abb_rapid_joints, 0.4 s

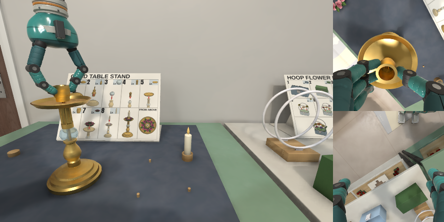R joints 108 82 -85 103 112 -93 -46, 424 -302 313, 0 0 -100, 0 100 0, 126, tips 0 -75 146, 12 74 147, -12 74 147. L joints 78 100 -66 105 105 -91 -165, 375 446 253, -2 1 -100, 99 -17 -3, 24, tips 0 20 144, 12 -21 146, -12 -21 146. Torso joints 489. Base. Camera 188 49 296, 82 50 -26, 52 -85 0
T_ROB_R: MoveAbsJ [107.9,82.3,-84.8,103.4,111.6,-92.6,-46.5], vmax, fine, tool0;
T_ROB_R: g_MoveTo 126.1;
T_ROB_R: Set_thumb [0.0,-74.9,145.6];
T_ROB_R: Set_index [11.5,73.7,146.7];
T_ROB_R: Set_middle [-11.5,73.7,146.7];
T_ROB_L: MoveAbsJ [78.0,100.1,-65.8,105.1,105.3,-91.3,-165.3], vmax, fine, tool0;
T_ROB_L: g_MoveTo 23.7;
T_ROB_L: Set_thumb [0.0,19.7,144.2];
T_ROB_L: Set_index [11.5,-20.9,146.1];
T_ROB_L: Set_middle [-11.5,-21.2,145.8];
Set_torso [489.0];
Set_base [0.0,0.0,0.0];

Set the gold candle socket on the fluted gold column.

T_ROB_R: MoveAbsJ [107.9,82.2,-84.8,103.3,111.6,-92.6,-46.5], vmax, fine, tool0;
T_ROB_R: Set_middle [-11.5,73.6,146.8];
T_ROB_L: MoveAbsJ [76.9,101.5,-65.2,106.1,105.7,-89.1,-140.7], vmax, fine, tool0;
T_ROB_L: g_MoveTo 28.8;
T_ROB_L: Set_thumb [0.0,22.9,144.7];
T_ROB_L: Set_index [11.5,-24.4,146.2];
T_ROB_L: Set_middle [-11.5,-24.6,146.0];
Set_base [0.1,-0.1,0.0];
